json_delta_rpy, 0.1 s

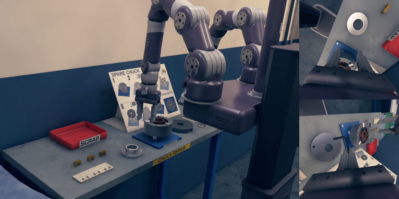R 388 -162 144, -2 71 -71, -1 71 71, 5. L 355 126 135, 0 0 -100, 93 36 1, 50. Base. Camera -486 1050 616, 64 -71 -30, -73 -68 7

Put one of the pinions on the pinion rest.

{"right": {"grip": 0.00}, "left": {"position": {"x": -2.2, "y": -17.3, "z": -0.7}, "rotation": {"roll": 0.0, "pitch": 0.0, "yaw": -3.8}}}
